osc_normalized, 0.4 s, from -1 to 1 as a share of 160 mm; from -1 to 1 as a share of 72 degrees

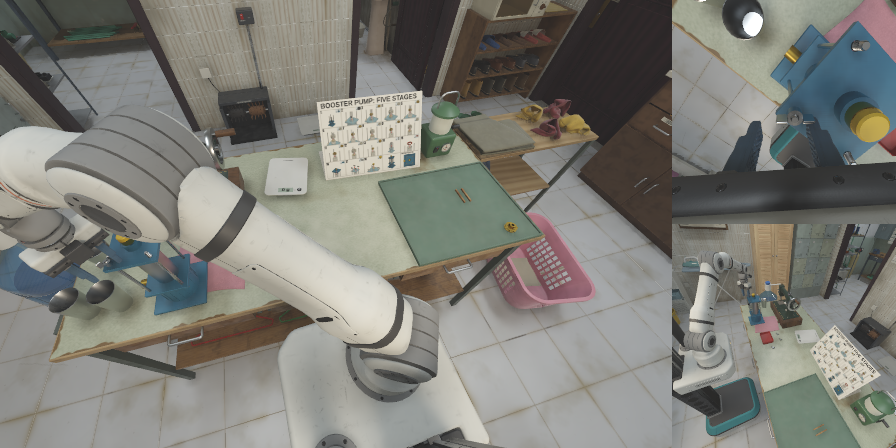R 394 538 276, 0 0 -100, 68 -73 0, 45. Base. Camera -6 129 801, 56 -17 -81, -30 -96 0

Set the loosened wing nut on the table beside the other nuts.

[0.074, -0.026, 0.001, 0.000, 0.000, 0.000, 0.19, 0.000, 0.000, 0.000]
